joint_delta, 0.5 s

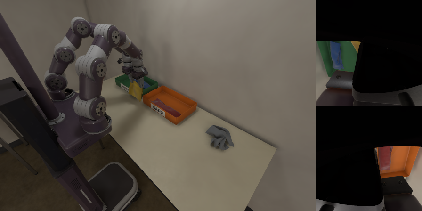R joints -19 25 19 87 -1 46 -67, 478 -52 220, 4 0 -100, 100 -6 4, 3. L joints -18 36 -2 99 -1 44 -75, 484 51 220, 5 0 -100, -100 7 -5, 3. Torso joints 801. Base. Camera -123 -747 760, 58 52 -62, 65 -76 -3

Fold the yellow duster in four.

R500499500501500500500503 L500499500501500500500497 B553629471
